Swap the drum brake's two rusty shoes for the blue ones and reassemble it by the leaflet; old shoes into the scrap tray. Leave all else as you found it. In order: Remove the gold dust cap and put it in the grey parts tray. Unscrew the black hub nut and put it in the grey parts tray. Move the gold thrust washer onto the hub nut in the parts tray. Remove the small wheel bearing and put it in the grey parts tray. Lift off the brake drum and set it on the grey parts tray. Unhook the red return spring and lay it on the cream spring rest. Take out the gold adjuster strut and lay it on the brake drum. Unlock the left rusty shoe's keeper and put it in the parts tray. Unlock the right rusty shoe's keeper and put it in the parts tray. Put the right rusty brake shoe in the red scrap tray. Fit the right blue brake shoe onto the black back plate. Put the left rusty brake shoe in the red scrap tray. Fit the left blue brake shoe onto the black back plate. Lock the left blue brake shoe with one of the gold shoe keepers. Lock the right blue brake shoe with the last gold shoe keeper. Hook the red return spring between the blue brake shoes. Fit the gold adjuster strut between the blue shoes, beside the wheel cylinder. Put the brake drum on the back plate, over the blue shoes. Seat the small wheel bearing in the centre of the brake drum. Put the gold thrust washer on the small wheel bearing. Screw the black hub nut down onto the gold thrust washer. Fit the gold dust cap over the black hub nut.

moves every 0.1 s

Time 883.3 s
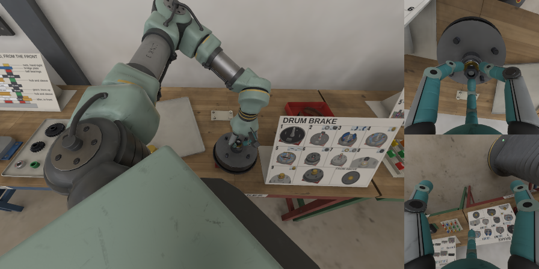C554 R628554213500600500433500575142t500418647i571541647m429541647e599499149 L534631338500600500425500434034t500525647i522487646m478487647e477540366 E548554

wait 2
L498498500500499500500
L499499500500484500500
L499499500500462500500
L499500499500444500500
L498500499500436500500
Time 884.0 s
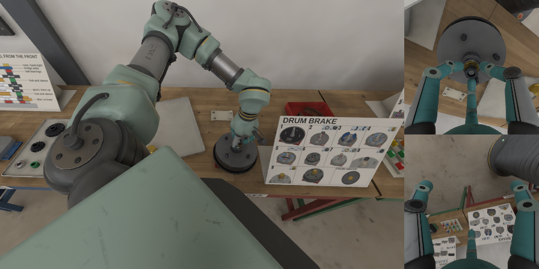C554 R628554213500600500433500575142t500418647i571541647m429541647e599499149 L533631338500600500454500411034t500525647i522487646m478487647e476542366 E548554

L499499499500435500500
L499499500500434500500
L499499500500434500500
L498500500500434500500
L499500500501434499500
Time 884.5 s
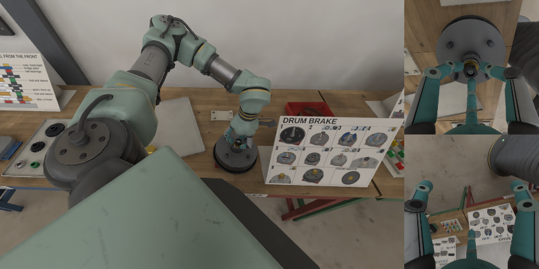C554 R628554213500600500433500575142t500418647i571541647m429541647e599499149 L534631338499600500550500413034t500525647i522487646m478487647e473549367 E548554

L499500500501434500500
L499499499500434500500
L498499499500434500500
L498499499500434499500
L498500500501434500500
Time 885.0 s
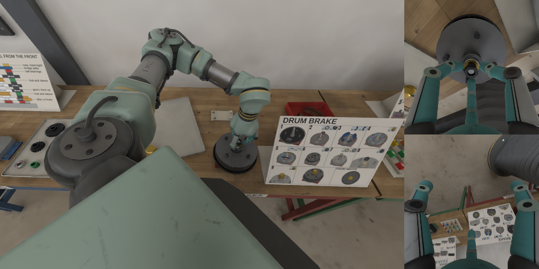C554 R628554213500600500433500575142t500418647i571541647m429541647e599499149 L533631338500600500600500496034t500525647i522487646m478487647e470557366 E548554

L499500500500434500500e498513499
L499500500500434500500e499513498
L499499499500434500500
L499498499501435500500
L499500499500435500500
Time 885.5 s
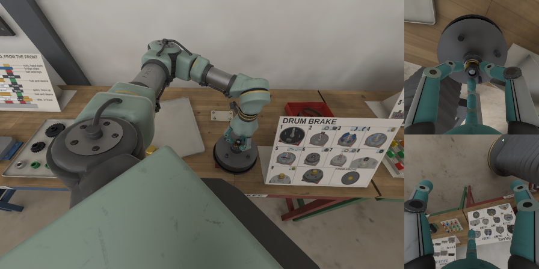C554 R628554214500600500433500575142t500418647i571541647m429541647e599500149 L533632339500600500557500582034t500525647i522487646m478487647e469564366 E548554

L499500499500434500500
L499500500500434500500
L499499500501434500500
L499500500500434500500
L499500499500434500500
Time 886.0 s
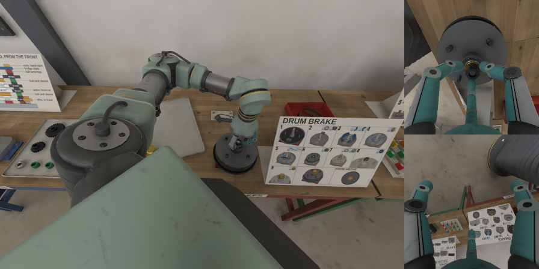C554 R628554213500600500433500575142t500418647i571541647m429541647e599500149 L533632339500600500461500592034t500525647i522487646m478487647e468572364 E548554

L499500499500434500500
L499499499501435500500
L499499500500450500500
L499499500500472500500
hold
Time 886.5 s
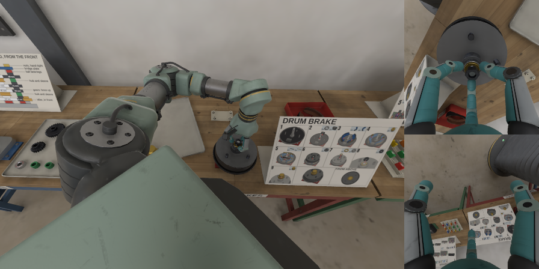C554 R628554214500600500433500575142t500418647i571541647m429541647e599500149 L534632339500600500405500533034t500525647i522487646m478487647e467579362 E548554

hold
hold
Lt500495500i496502500m504503500
hold
Lt500495500i496502500m505503500
Lt500495500i496503500m505502500
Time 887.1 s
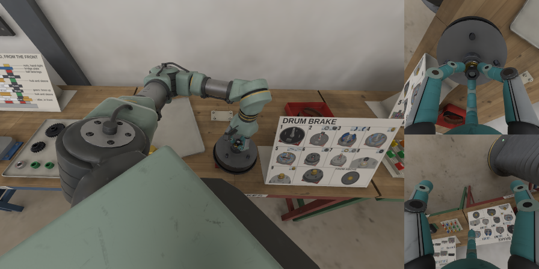C554 R628554214500600500433500575142t500418647i571541647m429541647e599500149 L534632338500600500405500531026t500520647i518489646m482490647e468579362 E548554

Lt500495500i496503500m505502500
Lt500500499i496503500m501500500
Li496502500m500500499
Lt500496499i498501499m505503498
Lt500489497i491505495m513508494
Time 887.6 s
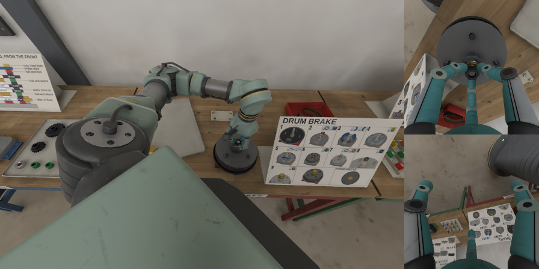C554 R628554214500600500433500575142t500418647i571541647m429541647e599500149 L534632338500600500405500531022t500520646i515491647m482490647e468579362 E548554

Lt500485494i486508491m518510491
hold
Lt500487494m516510491
L499499499500507500500i487508493
L499499499500527500500
L499499499500547500500
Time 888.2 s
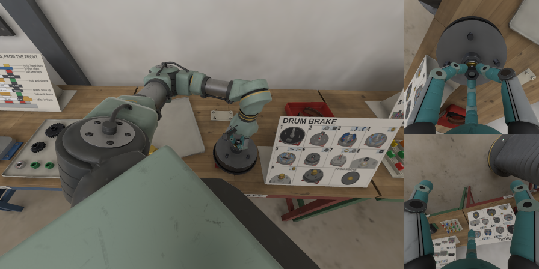C554 R628554213500600500433500575142t500418647i571541647m429541647e599500149 L534632338499600500409499541019t500517647i514492646m484491647e468578362 E548554

L499499499500561499500i487508492m517510491
L499499499500565499500t500485493i485510491m519511490
L499499499500566500500t500484492i483511489m521512488
L499498499500566500500t500483491i482511488m522512487
L499498499500566500500
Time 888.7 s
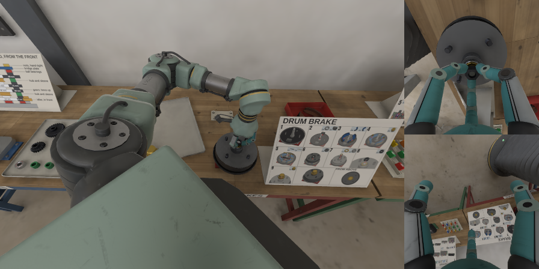C554 R628554213500600500433500575142t500418647i571541647m429541647e599500149 L533632339500600501481499598018t500517647i514492646m484491647e468570364 E548554

L500498499499566500500m521512487
L500498499500566500500
L500498498500566500500
L499498498500566500500
L499499498500566500500
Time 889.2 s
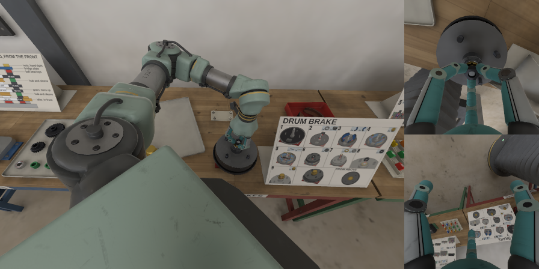C554 R628554213500600500433500575142t500418647i571541647m429541647e599500149 L534632339500600500566500575018t500517647i514492646m485491647e469563365 E548554

L499498498500566500500
L499498498500566500500
L499499498500566500500m519513488
L498499498500566501500
L498498498500566501500
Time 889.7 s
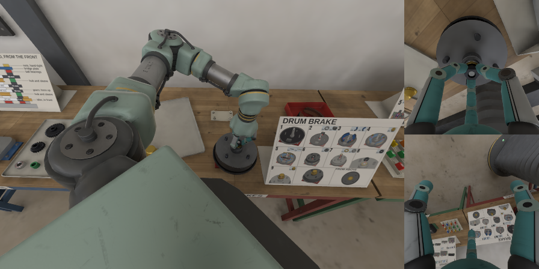C554 R628554213500600500433500575142t500418647i571541647m429541647e599500149 L534632339500600500597500475018t500517646i515492646m485491646e471556366 E548554

L498498498500566501500e508481501
L498498498499566500500e508481500
L498498498499566500500
L498498498500566500500
L498499498500566500500
